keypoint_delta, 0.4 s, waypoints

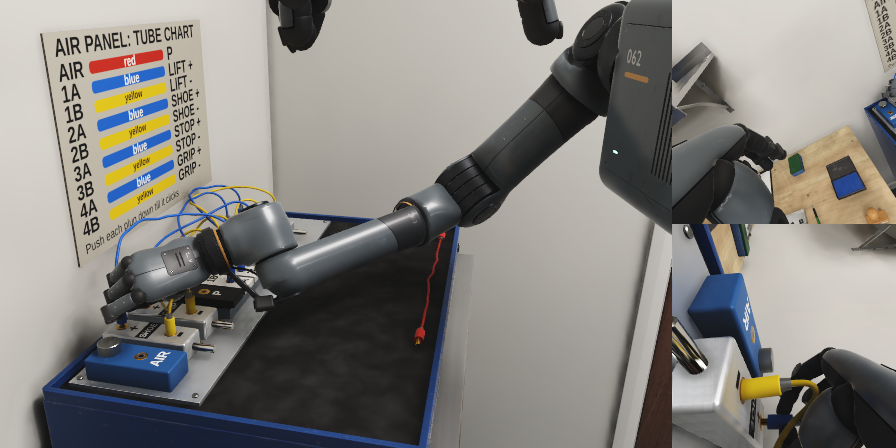R -291 395 724, -76 61 23, -51 -33 -79, 0, tips 14 35 107, 25 57 110, 6 45 64, -14 43 57. L 42 11 320, 0 100 0, 100 0 -1, 96, tips 17 13 122, 29 -106 123, 6 -107 125, -18 -107 121. Base. Camera 453, 0 35 94, 100 0 0

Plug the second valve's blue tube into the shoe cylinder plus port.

R497494501508509502502505493t503495500i500505499m500498510r500498509 L500500500 B500500500
